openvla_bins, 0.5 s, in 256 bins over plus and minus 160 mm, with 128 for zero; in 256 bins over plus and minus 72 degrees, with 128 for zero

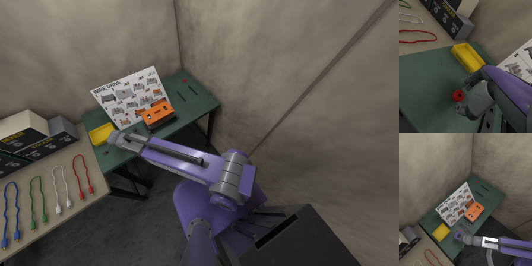R -509 77 862, 0 50 87, -78 -54 31, 37, tips 15 22 122, 23 74 123, 6 74 123, -8 31 79, -18 32 70. Base. Camera 826, 0 -50 -86

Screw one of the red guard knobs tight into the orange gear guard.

127 134 138 128 128 128 102 128 128 128 128 128 128 128 128 128 128 128 128 128 128 128 128 128 128
